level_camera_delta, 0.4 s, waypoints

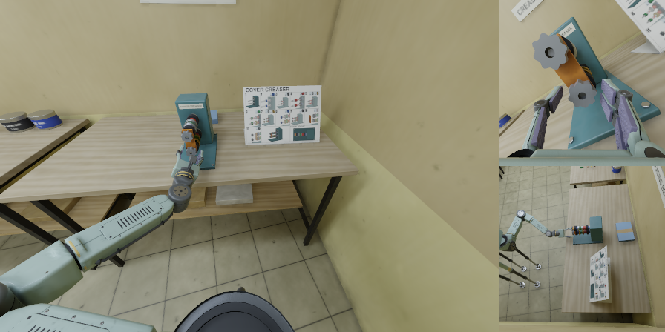R -248 412 577, -11 0 99, 83 56 9, 65. Base. Head -12 40. Camera 508, 0 64 76, 100 0 0

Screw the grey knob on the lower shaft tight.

R506498449500500500505
